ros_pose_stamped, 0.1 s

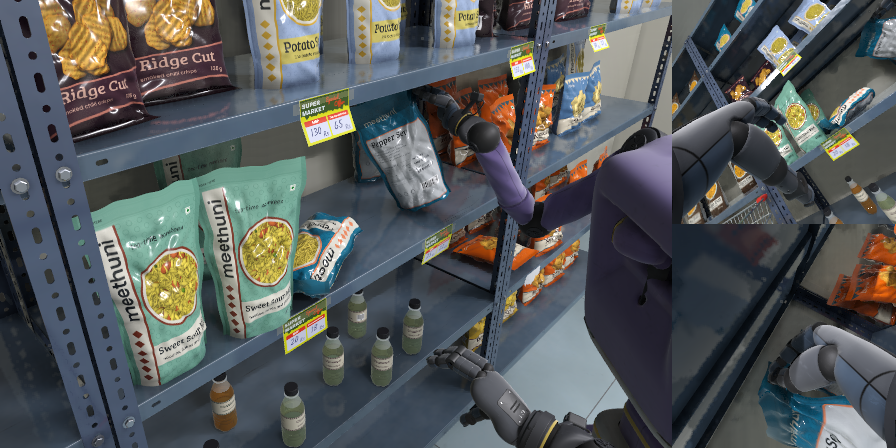R 531 -509 1225, 92 -23 30, -24 -97 0, 0, tips 21 32 107, 26 40 105, 7 40 105. L 565 217 974, 63 -57 -53, -41 34 -85, 83, tips 17 11 104, 26 -92 107, 7 -92 107. Camera 732 795 1547, 0 -89 -46, -100 0 -1
right_pose: {position: {x: 0.5312, y: -0.5089, z: 1.2248}, orientation: {x: 0.585, y: -0.072, z: 0.802, w: 0.099}}
right_gripper: {position: 0.0000}
right_thumb: {thumb_x: 0.0215, thumb_y: 0.0321, thumb_z: 0.1067}
right_index: {index_x: 0.0263, index_y: 0.0397, index_z: 0.1053}
right_middle: {middle_x: 0.0072, middle_y: 0.0397, middle_z: 0.1053}
left_pose: {position: {x: 0.5654, y: 0.2172, z: 0.9739}, orientation: {x: -0.367, y: 0.795, z: -0.445, w: 0.191}}
left_gripper: {position: 0.0826}
left_thumb: {thumb_x: 0.0168, thumb_y: 0.0108, thumb_z: 0.1042}
left_index: {index_x: 0.0263, index_y: -0.0918, index_z: 0.1066}
left_middle: {middle_x: 0.0072, middle_y: -0.0918, middle_z: 0.1066}

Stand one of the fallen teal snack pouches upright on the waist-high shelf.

right_pose: {position: {x: 0.5200, y: -0.5047, z: 1.2240}, orientation: {x: 0.582, y: -0.073, z: 0.804, w: 0.100}}
right_gripper: {position: 0.0002}
right_thumb: {thumb_x: 0.0206, thumb_y: 0.0632, thumb_z: 0.0911}
right_index: {index_x: 0.0263, index_y: 0.0245, index_z: 0.0956}
right_middle: {middle_x: 0.0072, middle_y: 0.0323, middle_z: 0.1014}
left_pose: {position: {x: 0.5651, y: 0.2173, z: 0.9740}, orientation: {x: -0.367, y: 0.794, z: -0.445, w: 0.191}}
